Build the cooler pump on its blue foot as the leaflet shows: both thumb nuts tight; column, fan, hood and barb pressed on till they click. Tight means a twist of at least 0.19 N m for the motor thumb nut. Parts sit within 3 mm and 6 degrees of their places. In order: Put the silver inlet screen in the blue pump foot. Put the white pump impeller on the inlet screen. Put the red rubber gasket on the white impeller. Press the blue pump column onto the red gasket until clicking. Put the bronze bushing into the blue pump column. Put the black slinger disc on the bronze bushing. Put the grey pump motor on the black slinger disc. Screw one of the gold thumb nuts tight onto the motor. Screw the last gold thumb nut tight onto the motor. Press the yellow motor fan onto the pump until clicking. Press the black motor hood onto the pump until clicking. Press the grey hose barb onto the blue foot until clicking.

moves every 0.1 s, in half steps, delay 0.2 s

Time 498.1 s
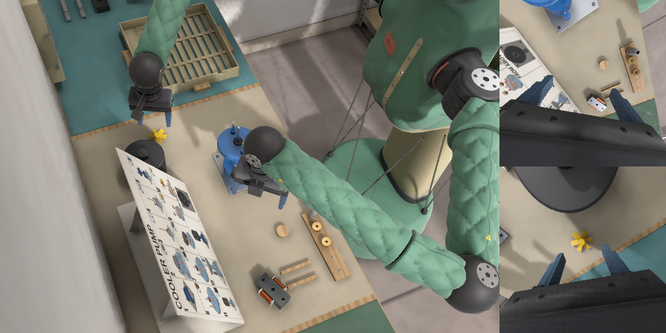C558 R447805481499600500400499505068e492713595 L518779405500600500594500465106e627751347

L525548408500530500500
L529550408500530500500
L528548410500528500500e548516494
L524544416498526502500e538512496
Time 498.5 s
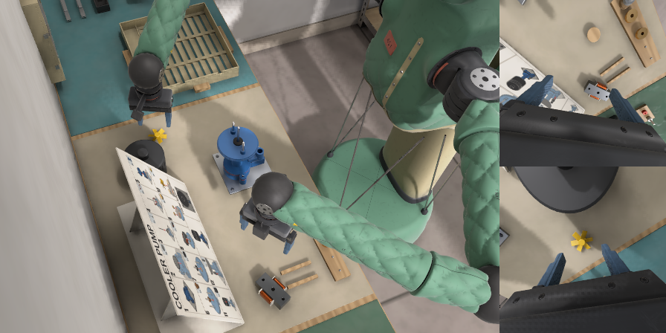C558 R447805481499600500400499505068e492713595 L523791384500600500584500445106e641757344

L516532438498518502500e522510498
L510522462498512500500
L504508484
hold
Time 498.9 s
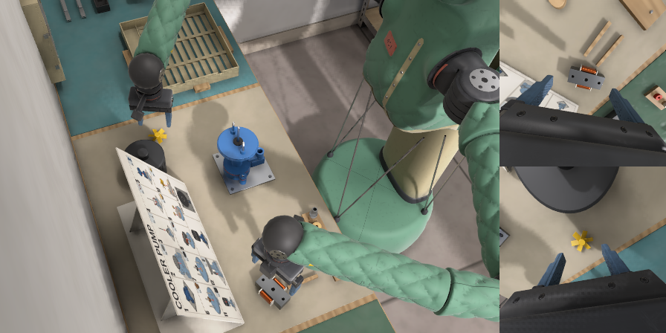C558 R447805481499600500400499505068e492713595 L528801367500600500572500431106e652759343

L502496502500500500500
hold
hold
hold
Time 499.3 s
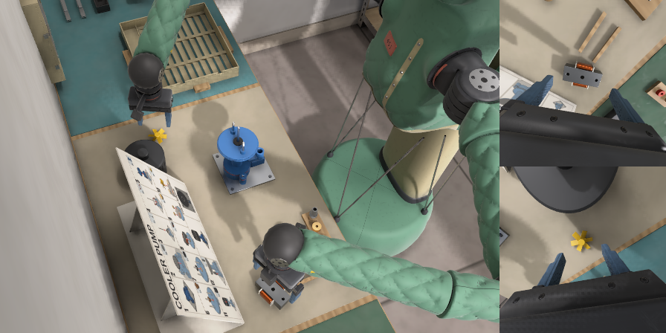C558 R447805481500600500400500505068e492713595 L528803364500600500570500429106e653760343

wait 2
L500506502
L500518502
L500534504
L500546504
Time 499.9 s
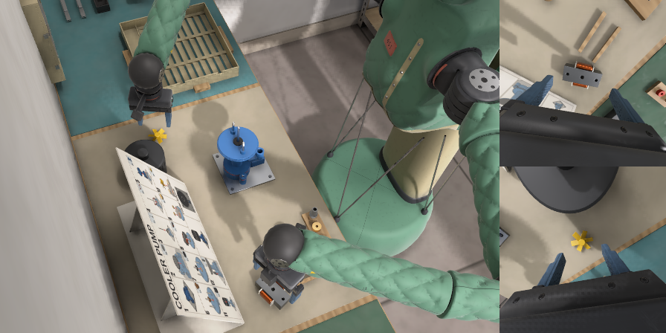C558 R447805481499600500400499505068e492713595 L528803364500600500570500429106e653760343

L500544504
L500536502
L500528502
L500518504
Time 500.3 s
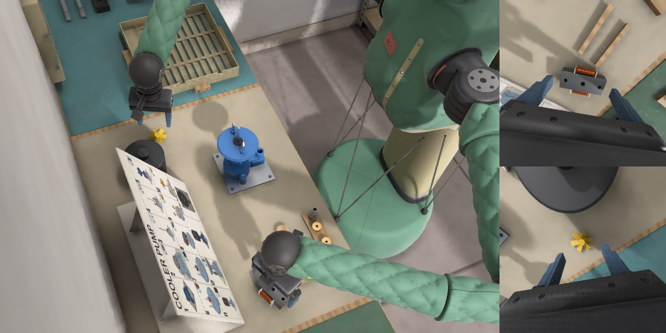C558 R447805481499600500400499505068e492713595 L528812364500600500570500429106e653763343

L500510504
hold
hold
hold
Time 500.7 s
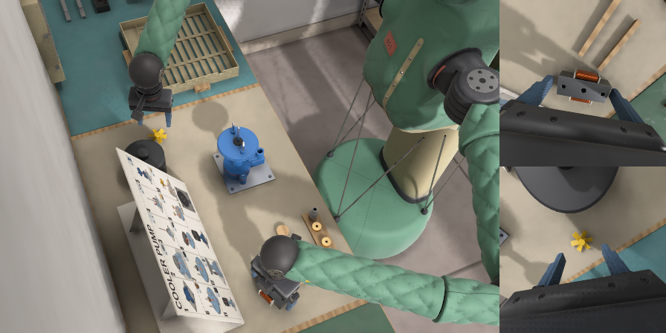C558 R447805481499600500400499505068e492713595 L528818364500600500570500429106e653764343

hold
L502496502500500500470
hold
hold
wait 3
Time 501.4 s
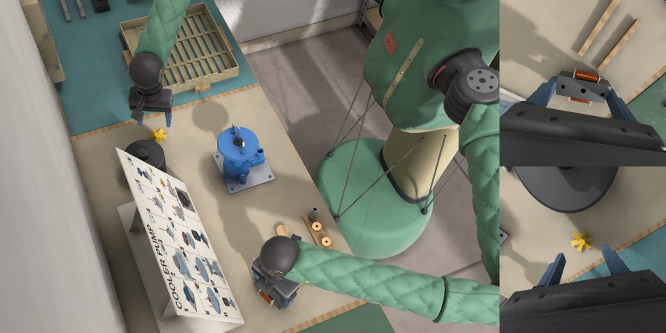C558 R447805481499600500400499505068e492713595 L528818364500600500570500429088e653764343

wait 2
L500478504
L500460506
Re494514484 L496436516500502502500e480484502
L494420530500504500500e472480502
L488414558498508500500e456482502
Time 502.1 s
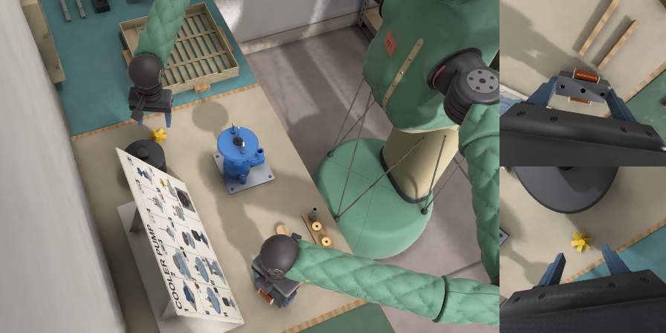C558 R447805481500600500400500505068e492713595 L527815364500600500570500429088e653764343

L482422584500510500500e444484506
L479426594500512500500e436486508
L479426594500512500500e434482510
Re496510480 L479430594500512500500e428482512
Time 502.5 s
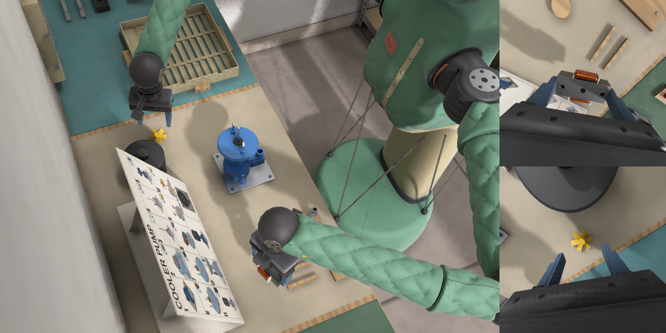C558 R447805481499600500400499505068e492713595 L525800376500600500567500425088e647759344

L477428594500512500500e422480516
L477428592500512500500e422478518
L477426594500512500500e418478522
L477424592500510500500e420474524
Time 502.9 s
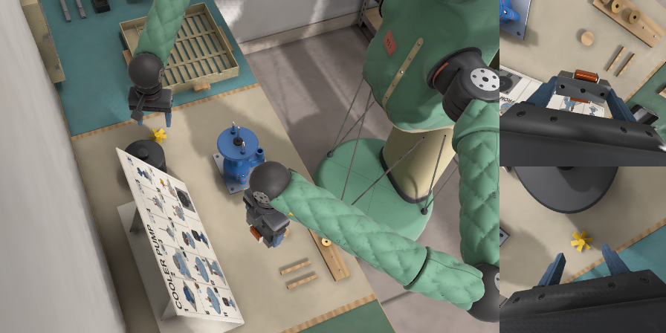C558 R447805481500600500400500505068e493712595 L520786394500600500560500420088e634754346

L479426592500512500500e422472526
L482428590500512500500e422470530
L481428594500512500500e426452534
L479436598500512500500e428440538
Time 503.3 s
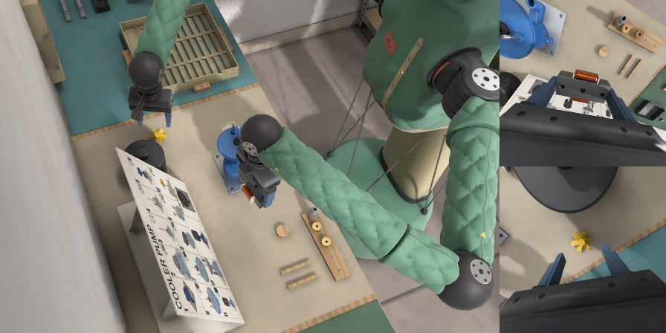C558 R446805481500600500400500505068e493712595 L515772413500600499553499415088e619748350

L475446604500512500500e422450542
L473464606500512500500e416472546
L473484602500512500500e418488548
L478502586500510502500e432500540
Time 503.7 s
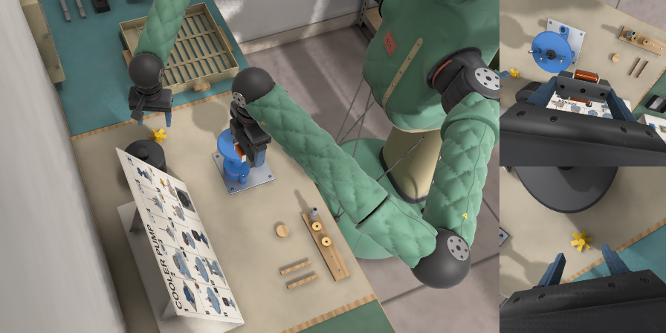C558 R447805481499600500400499505068e493712595 L510759434500600500545499411088e604736357

L484514566500506502500e446508530
L494522538e466516516
L500526514e484520506
L502516504e492518502
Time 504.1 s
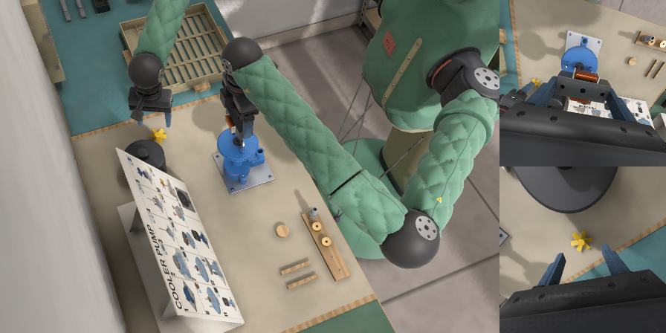C558 R446805481500600500400500505068e493712594 L505760451500600499539500408088e591734365

L502502502e492510504
L502492504500502500500e492506504
L502492504e492506504
Le490506504
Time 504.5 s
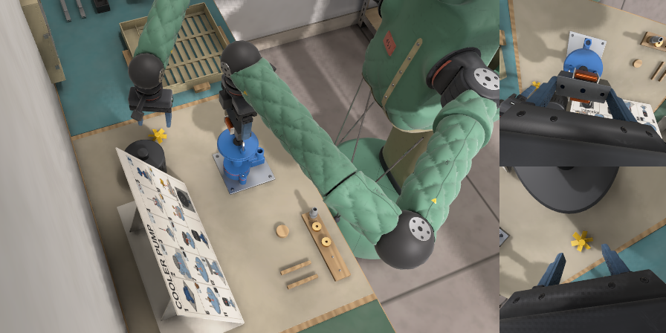C558 R447805481499600500400499505068e493712594 L504765454500600500539500408088e590736365

hold
hold
hold
hold
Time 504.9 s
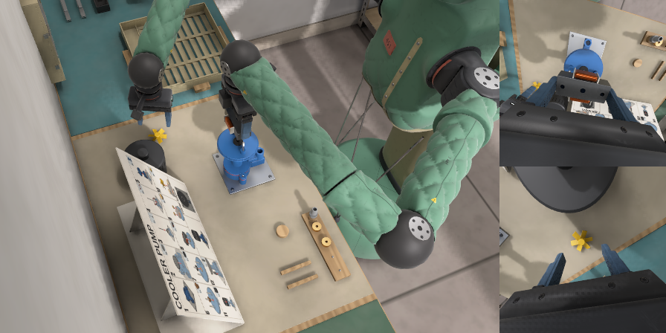C558 R447805481499600500400499505068e493712594 L504764454500600500538500407088e590736365

hold
L502496502
L504500502500498500500
L506506502
L504506502
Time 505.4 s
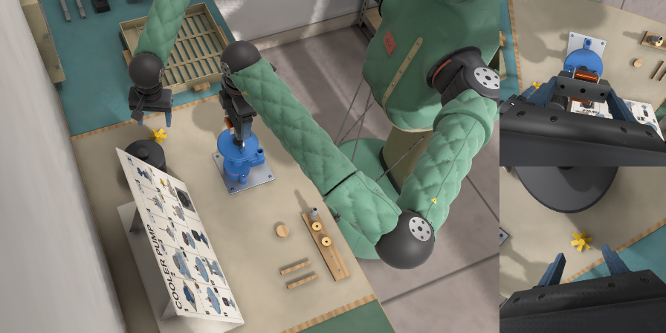C558 R447805481499600500400499505068e493712594 L504765454500600500538500407088e590736365

L502506502
L502506502
L502506502
L502506502
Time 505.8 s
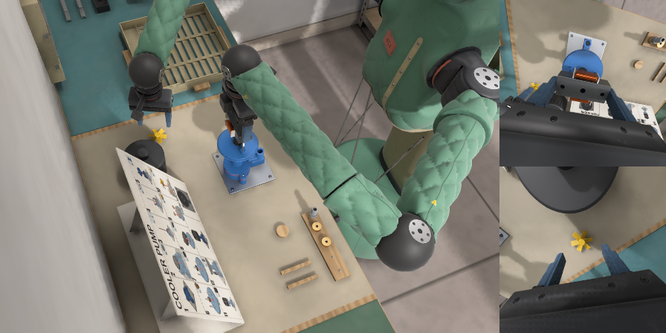C558 R447805481499600500400499505068e493712594 L505768453500600500539500408088e590738365

L502504502
L502504502
L502504502
L502504504
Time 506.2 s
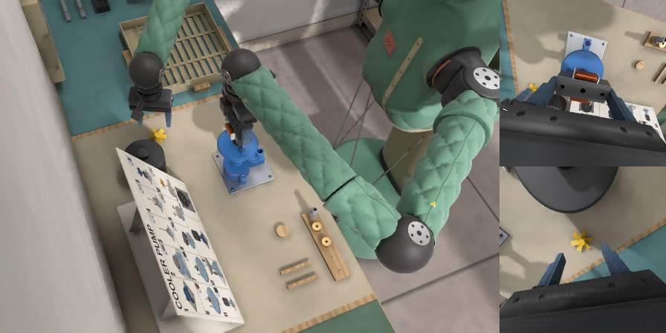C558 R447805481499600500400499505068e493712594 L505770453500600500539500408088e590739364

L502504504
L502504504
L502506504
L502510504
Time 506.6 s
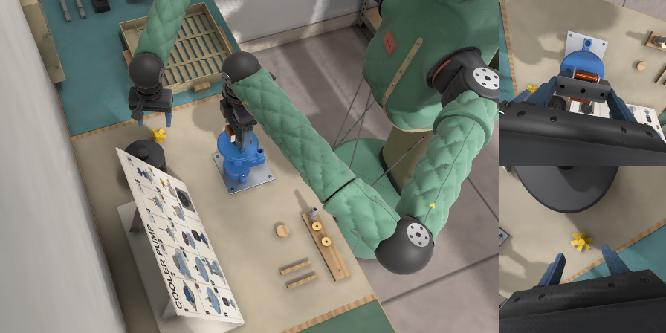C558 R447805481499600500400499505068e493712594 L505772453500600499539500408088e590740364

L502494502500500500500
hold
hold
L502494504
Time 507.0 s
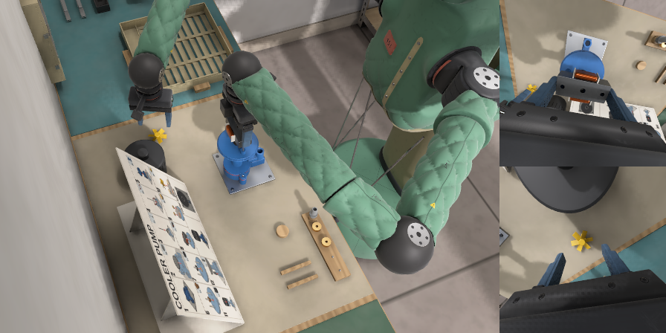C558 R447805481500600500400499505068e493712594 L505772453499600499539500408088e590740364

hold
hold
L502490504
L502484504
hold
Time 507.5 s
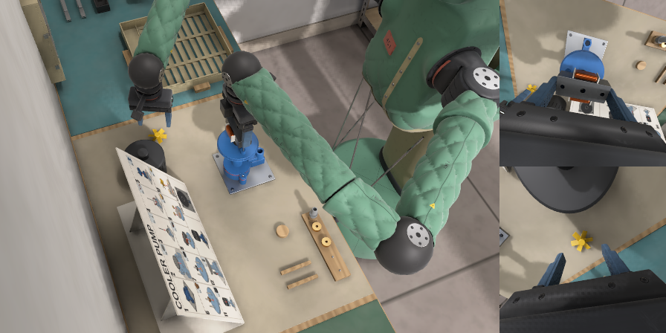C558 R447805481499600500400499505068e493712594 L505772453499600499539500408088e590740364

hold
hold
hold
hold
L502492502
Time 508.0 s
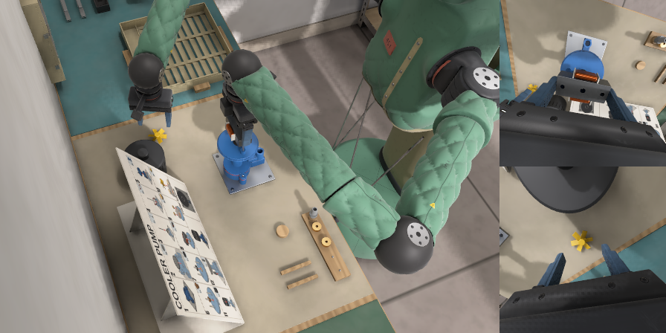C558 R447805481499600500400499505068e493712594 L505771453500600499539500408088e590740364

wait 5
L502494504
L502498504
L502502502
L502504502
L500504502
L500506502
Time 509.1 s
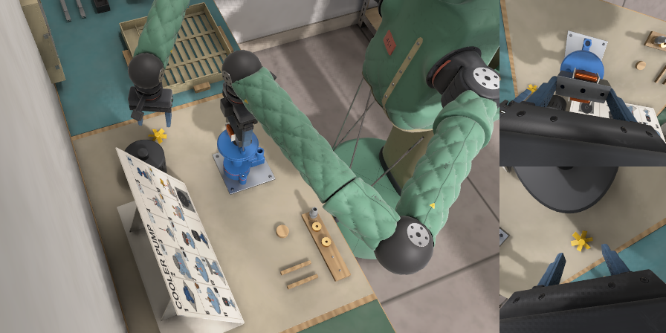C558 R447805481499600500400499505068e493712594 L505772453500600499539500408088e590740364

L502512502
L502516502
L500494502
hold
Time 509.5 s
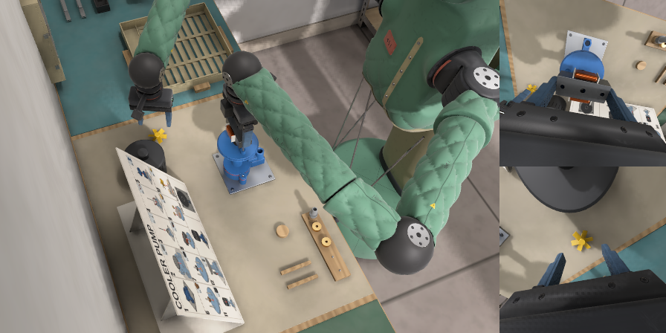C558 R447805481499600500400499505068e493712594 L505772453499600499539500408088e590741364

hold
hold
hold
hold
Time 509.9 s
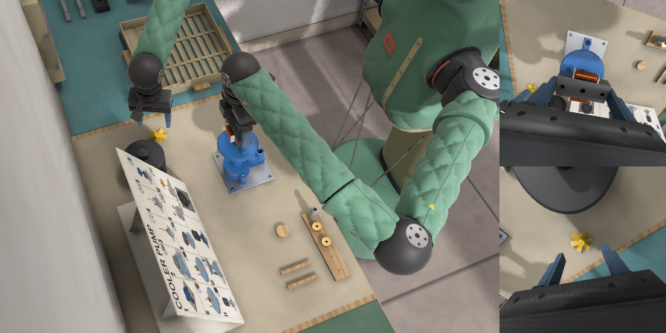C558 R446805481500600500400500505068e493712594 L504772453500600500539500408088e590741364

L502482504
L502470504
L504460504
L504462504
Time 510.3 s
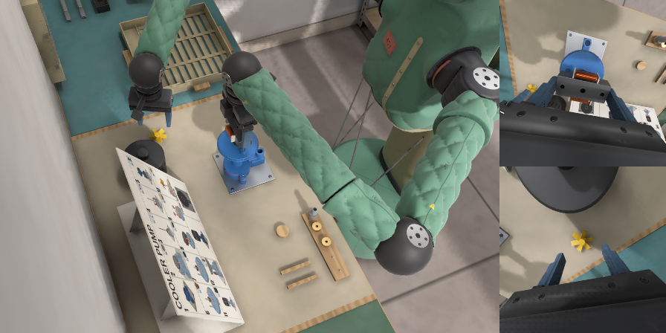C558 R447805481499600500400499505068e493712594 L505772453500600499539500408088e590741364

L504472504500500500500
L502486504
hold
hold
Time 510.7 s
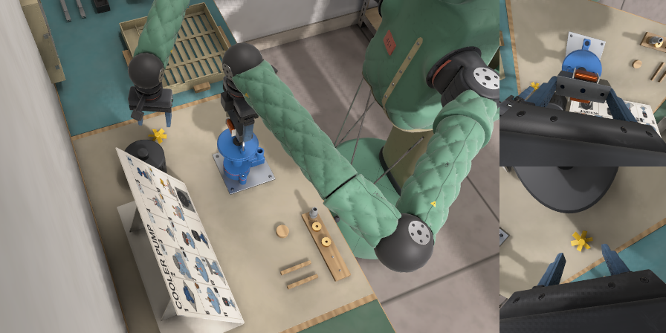C558 R447805481499600500400499505068e493712594 L505766453500600499539500408088e590738365

hold
hold
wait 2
L498496504
L498500506
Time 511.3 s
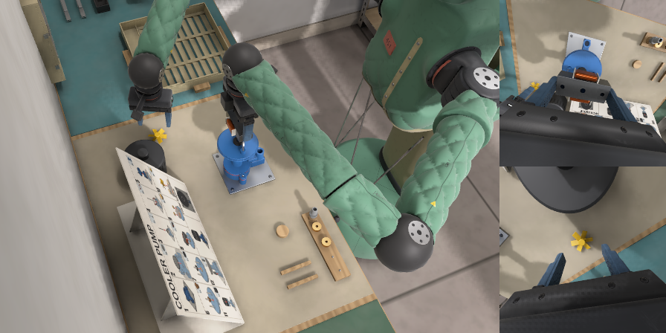C558 R447805481499600500400499505068e493712594 L505766453500600500539500408088e590738365

L500504506
L502504504
L504504502
L504504502
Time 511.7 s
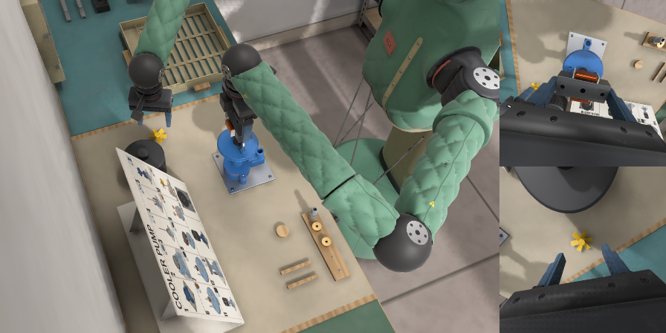C558 R447805481500600500400500505068e493712594 L505768454500600500539500408088e589739365

L502504502
L500504502e492506504
L500504502e492506504
L502504504e494510502
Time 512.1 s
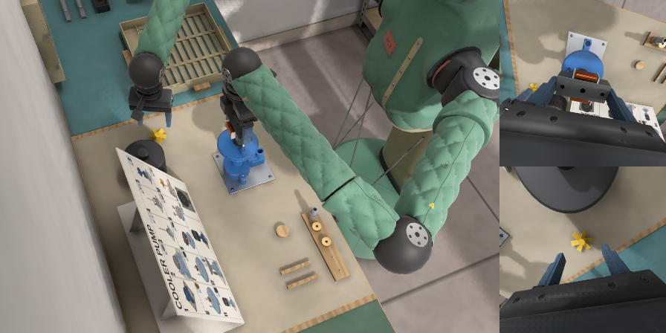C558 R447805481499600500400499505068e493712594 L505770453500600500539500408088e590740364

L502504504e492512504
L502504502e492512504
L500504502e492510502
L502506504e492510502
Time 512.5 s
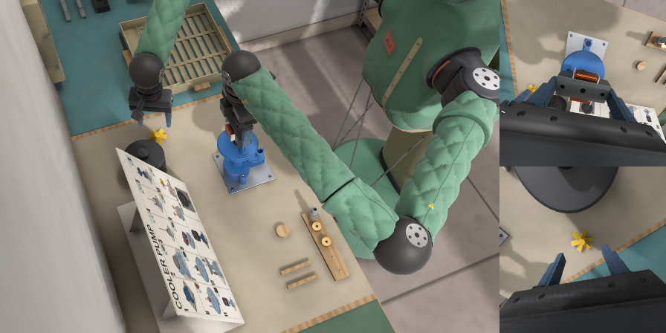C558 R447805481500600500400499505068e493712594 L505772454500600500539500408088e590741364

L500508504e492512504
L500508502e492514504
L500502502e494512502
L502502502500500500500e494508502
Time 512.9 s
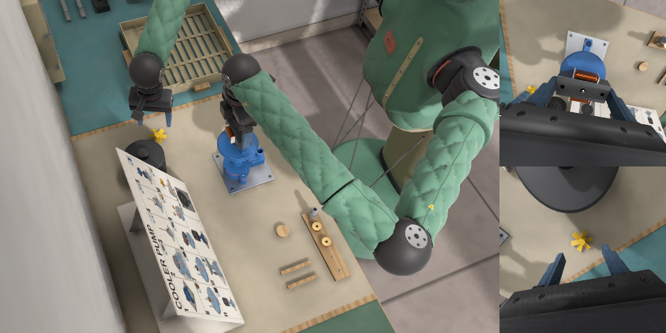C558 R447805481499600500400499505068e493712594 L505775454500600500538500408088e590742364

L502504502
L502502502
L502502504
L502504504
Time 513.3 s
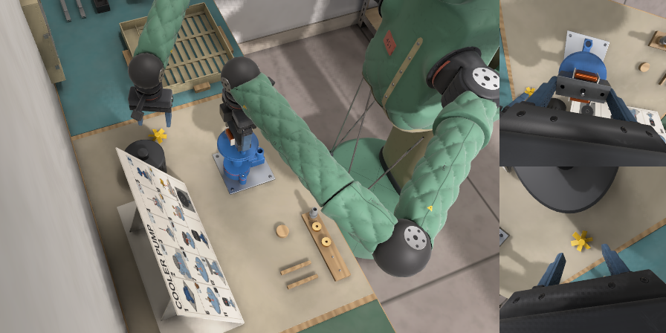C558 R447805481499600500400499505068e493712594 L505777454500600500538500408088e590743364

L502504504
L500504502
L500504502
L502506502
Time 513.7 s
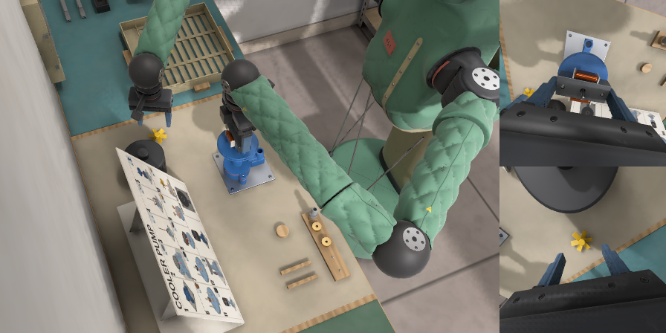C558 R447805481499600500400499505068e493712594 L505779454500600500538500408088e590744364

L502506502
L502504504
hold
hold
L500500504
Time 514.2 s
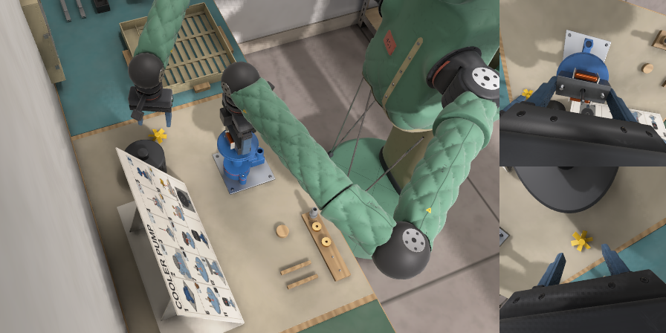C558 R447805481499600500400499505068e493712594 L505781454500600500538500408088e590745363

L500500504500500500514
L500500504500500500511
hold
hold
L502496502
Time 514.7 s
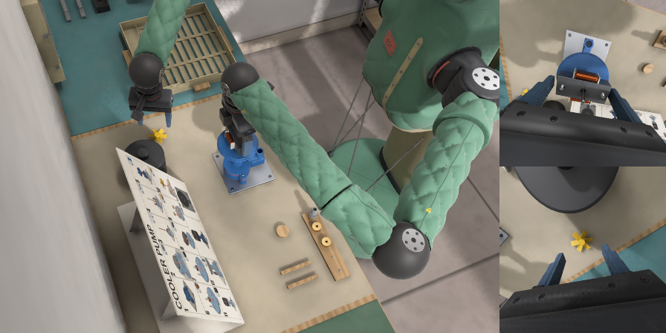C558 R447805481500600500400499505068e493712594 L505781454500600500538500408102e590746363

hold
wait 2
L502480502
L504460500
L508440498500494500500e498476504
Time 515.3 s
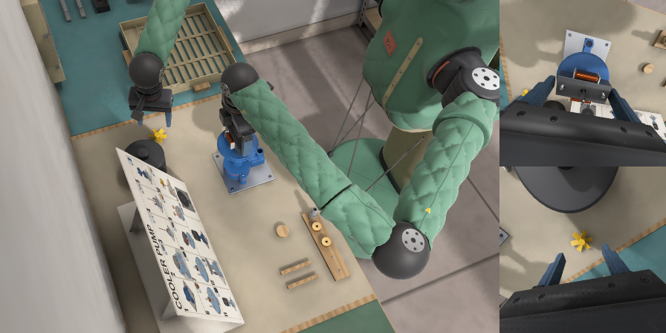C558 R447805481499600500400499505068e493712594 L504781454500600500538500408099e590746363

L516432492500486500460e506470500
L534438474500468500460
L552450456498450500460
L564462440498436500460
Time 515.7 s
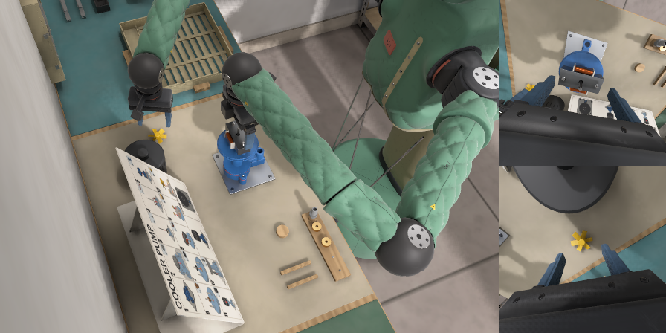C558 R447805481500600500400499505068e493712594 L505772453500600500541500409099e592740363

L572474430500424500474e584494460
L574502430500420500500e592506459
L574528432500420500500e594520461
L572552434500420498500e596534463
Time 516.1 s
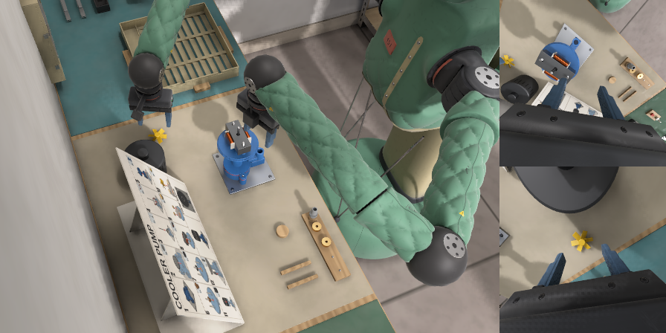C558 R447805481499600500400499505068e492712594 L519763440500600500578500437059e608737356

L572564436500422498500e596538467
L572570434500424498500e600540471
L570566434500424500500
L566564434498424500500
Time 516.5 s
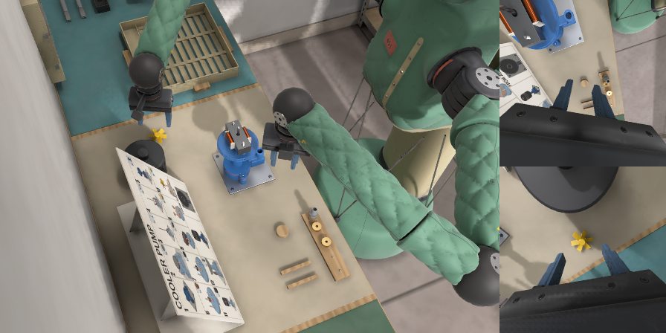C558 R447805481500600500400500505068e492712594 L534773426500600500600500491037e630742348

L564560436498424500500
L566562436500424500500
L566560436500426500500
L562556442500432500500
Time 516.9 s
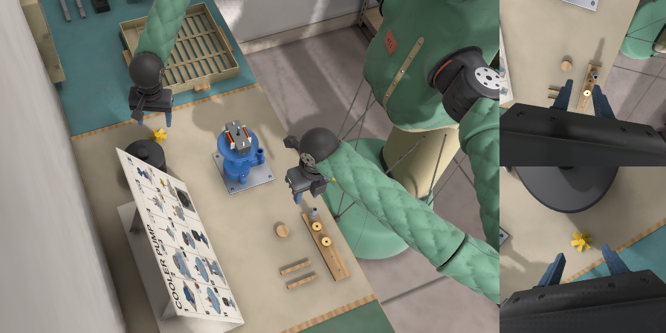C558 R447805481499600500400499505068e492712594 L548787411500600500589500546037e653750343

L550546456500442500500
L534532470500458498500
L522518482500474498500
hold
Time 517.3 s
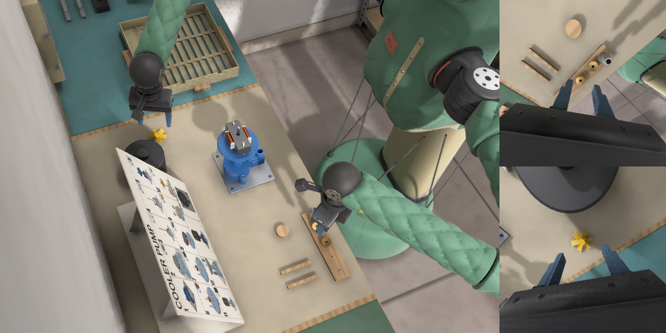C558 R447805481499600500400499505068e492712594 L561800399500600500556500583037e674756344

hold
L502496502
hold
hold
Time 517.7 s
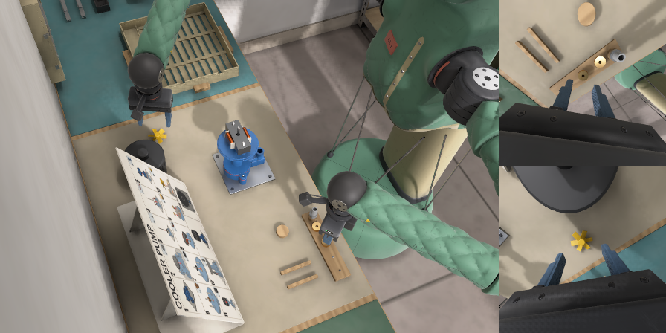C558 R447805481500600500400500505068e492712594 L564803396501600500546499589037e678757344

hold
hold
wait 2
L500514504
L498534504
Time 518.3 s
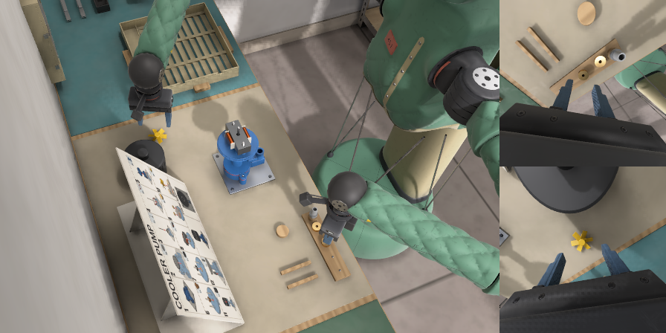C558 R447805481499600500400499505068e492712594 L564803396501600500547499588037e678757344

L498548504
L498550506
L498542504
L500534504
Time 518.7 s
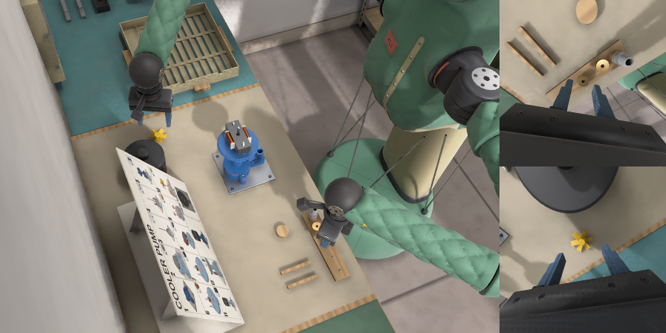C558 R447805481499600500400499505068e492712594 L563811396501600500547499588037e678758344

L502518504
hold
hold
hold
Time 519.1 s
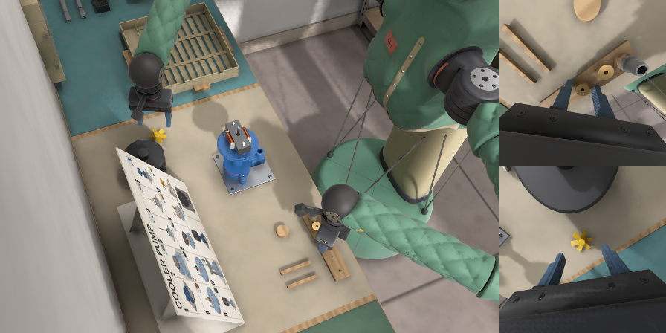C558 R447805481499600500400499505068e492712594 L563817397501600500547499588037e678760344

hold
L500496502498500500476
hold
hold
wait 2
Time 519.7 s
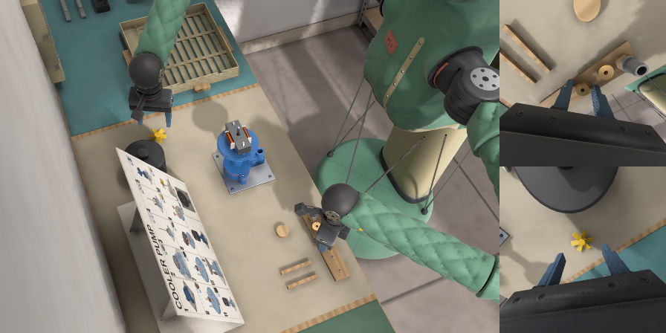C558 R447805481499600500400499505068e492712594 L563817397501600500547500588025e677760344

hold
Re496512484 L502480502e494492500
L502462502500498502500e494488500
L498440506500492502500
L492426514500484500500
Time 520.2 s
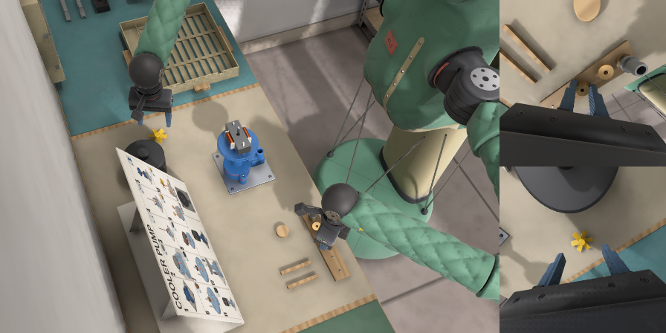C558 R447805481500600500400500505068e492712594 L563816397501600500547500588023e678759344

L482416526500466498500
L472412538500450498500
L464410542500440500500e424470498
L462402544500436500500e422462500
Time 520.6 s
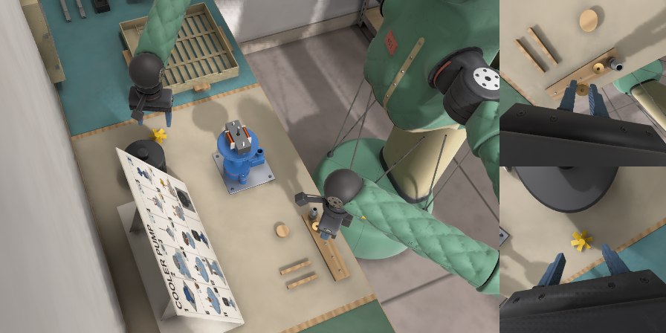C558 R447805481499600500400499505068e492712594 L562804398500600500538500592023e674756344

L460396544500434500500e416458504
L458398544500434500500e414458506
L454408550500432500500e410456510
L448418558500430500500e404454515
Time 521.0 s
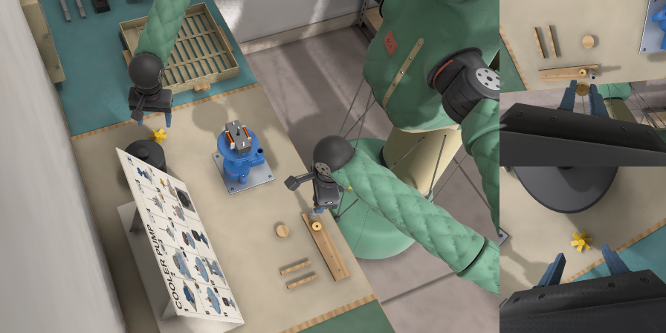C558 R447805481500600500400500505068e493713594 L554784407500600500494500600023e659748343

L442436566500428500500e398456521
L434448574500426502500e394454525
L430468580500428502500e392458531
L430484582500432502500e394464535
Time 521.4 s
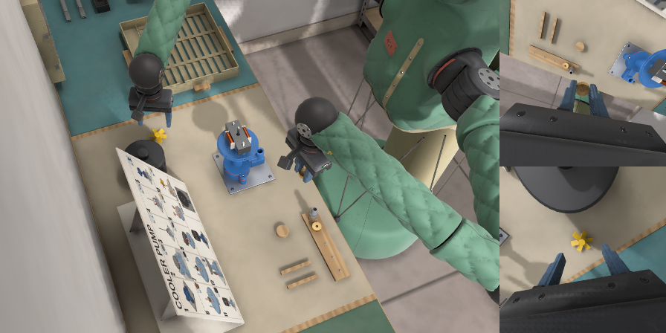C558 R447805481500600500400500505068e493713594 L541765419501600500440500580023e639738346

L430494584500434500500e392470541
L428496584500436502500e394470545
L428498584500436502500e398472551
L428496586500436502500e400472555
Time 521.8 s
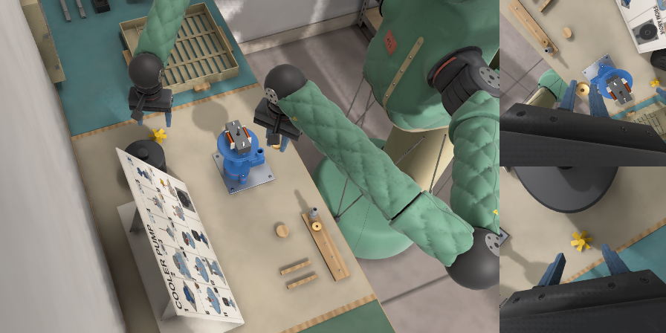C558 R447805481500600500400500505068e492712594 L528761434500600500411500546023e618728354

L430496580500438502500e406476557
L436496572500444502500e416480556
L452502556500456502500e434490544
L470512540500472502500e454502530
